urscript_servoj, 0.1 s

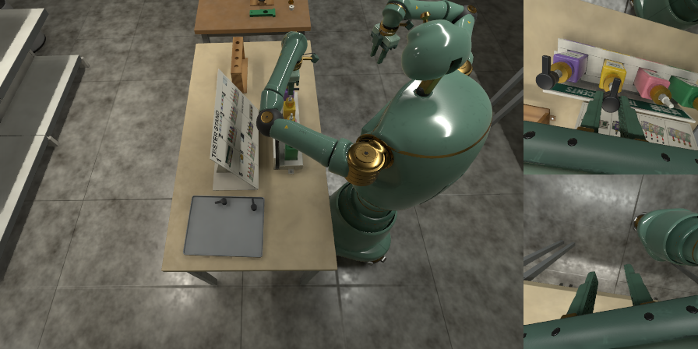R joints 95 74 -71 131 -126 129 -58, 361 -314 223, 0 0 -100, -94 35 0, 40. L joints 92 17 -70 88 135 -137 -13, 509 63 212, 0 0 -100, -72 69 0, 23. Torso joints 302. Base. Camera -18 704 1071, 34 -30 -89, -70 -71 -3
servoj([1.6587, 1.2947, -1.2356, 2.2801, -2.2041, 2.2447, -1.0163]) # right
rq_move(163) # right
servoj([1.6114, 0.3019, -1.2279, 1.5299, 2.3564, -2.3972, -0.2355]) # left
rq_move(201) # left
set_torso([0.302])
set_base([0.000, 0.000, 0.0000])

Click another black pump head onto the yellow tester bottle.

servoj([1.6577, 1.2947, -1.2363, 2.2793, -2.2042, 2.2438, -1.0166]) # right
servoj([1.5963, 0.3030, -1.2260, 1.5326, 2.3388, -2.3913, -0.2414]) # left
rq_move(220) # left
